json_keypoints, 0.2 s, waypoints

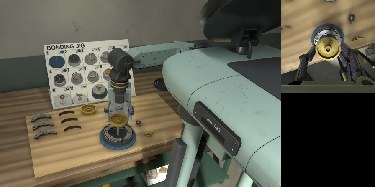R 484 182 117, 0 -1 -100, -32 -95 1, 71. Base. Camera -271 462 726, 77 -37 -52, -39 -92 8
{"arm": {"points": [483.8, 183.0, 236.6, 498.5, 224.8, 116.1, 469.3, 138.3, 117.1]}, "base": [0.0, 0.0, 0.000]}

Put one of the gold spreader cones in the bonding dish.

{"arm": {"points": [482.8, 183.6, 233.6, 496.0, 220.4, 112.9, 469.8, 142.7, 114.2]}, "base": [-0.1, 0.1, 0.000]}
